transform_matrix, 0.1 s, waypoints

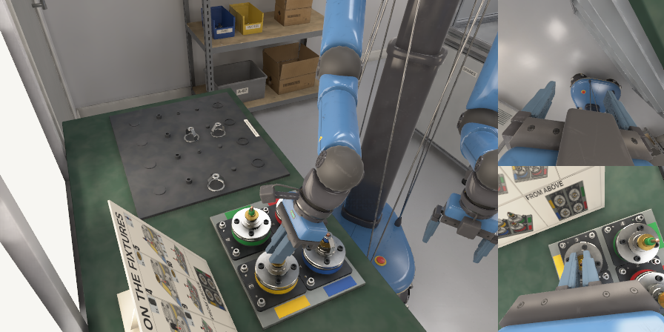R 729 -71 101, 30 -30 -91, -71 -70 0, 12. L 476 240 46, 0 0 -100, 0 -100 0, 94. Base. Camera 1133 81 704, -66 -36 -66, -49 87 2
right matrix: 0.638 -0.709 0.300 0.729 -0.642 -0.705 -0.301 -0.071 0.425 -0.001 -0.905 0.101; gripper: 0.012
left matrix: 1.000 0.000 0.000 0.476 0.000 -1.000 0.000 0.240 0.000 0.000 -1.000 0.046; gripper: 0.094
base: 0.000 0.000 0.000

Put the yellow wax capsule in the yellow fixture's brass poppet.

right matrix: 0.636 -0.712 0.297 0.729 -0.643 -0.702 -0.307 -0.071 0.427 0.004 -0.904 0.100; gripper: 0.024
left matrix: 1.000 0.000 0.000 0.477 0.000 -1.000 0.000 0.240 0.000 0.000 -1.000 0.047
